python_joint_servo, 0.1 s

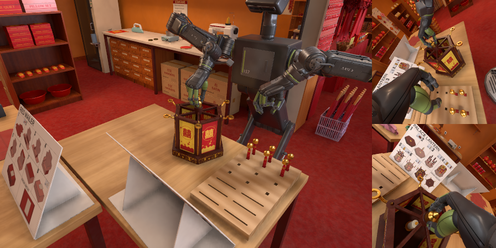R joints 120 28 -112 115 73 -69 90, 471 -54 206, 1 0 -100, 100 5 0, 17, tips 15 30 124, 25 63 126, 6 62 124, -10 43 56, -22 41 51. L joints 108 71 -92 119 110 -65 -13, 400 218 237, 0 1 -100, -49 87 1, 24, tips 15 -27 124, 24 -67 125, 6 -66 126, -10 -40 66, -22 -39 60. Torso joints 407. Base. Camera 1169 531 626, -63 -59 -50, -68 73 0
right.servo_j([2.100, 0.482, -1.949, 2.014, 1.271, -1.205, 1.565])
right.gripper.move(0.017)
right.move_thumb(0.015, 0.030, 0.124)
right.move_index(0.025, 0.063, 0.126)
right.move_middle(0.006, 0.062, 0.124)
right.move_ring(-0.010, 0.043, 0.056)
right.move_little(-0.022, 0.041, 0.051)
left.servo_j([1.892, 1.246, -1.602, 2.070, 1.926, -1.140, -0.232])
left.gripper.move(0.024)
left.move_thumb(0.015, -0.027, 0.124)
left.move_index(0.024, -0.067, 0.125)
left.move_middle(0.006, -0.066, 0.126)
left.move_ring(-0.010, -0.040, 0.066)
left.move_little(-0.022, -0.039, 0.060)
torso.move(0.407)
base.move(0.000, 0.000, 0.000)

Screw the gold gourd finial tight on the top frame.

right.servo_j([2.100, 0.471, -1.948, 2.009, 1.276, -1.223, 1.590])
right.gripper.move(0.002)
right.move_thumb(0.023, 0.067, 0.107)
right.move_index(0.021, 0.042, 0.118)
right.move_middle(0.006, 0.046, 0.117)
right.move_little(-0.021, 0.041, 0.051)
left.servo_j([1.892, 1.246, -1.601, 2.070, 1.926, -1.140, -0.231])
left.move_ring(-0.010, -0.040, 0.065)
left.move_little(-0.021, -0.039, 0.060)
